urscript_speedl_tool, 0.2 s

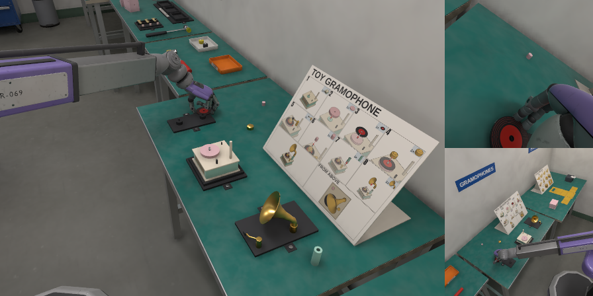R -74 677 1087, 0 100 0, 100 0 7, 50, tips 16 14 122, 24 81 123, 6 78 123, -8 29 70, -17 31 61. Base. Camera 692, 0 62 79, 100 1 0

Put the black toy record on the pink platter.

speedl(in_tool([-0.001, 0.001, -0.011, 0.00, 0.00, 0.00]), a=5)
rq_move(159)
set_thumb([0.000, 0.000, 0.000])
set_index([0.001, -0.008, 0.000])
set_middle([0.000, 0.000, 0.000])
set_ring([0.000, 0.000, 0.000])
set_little([0.000, 0.000, 0.000])
set_base([0.000, 0.000, 0.00])
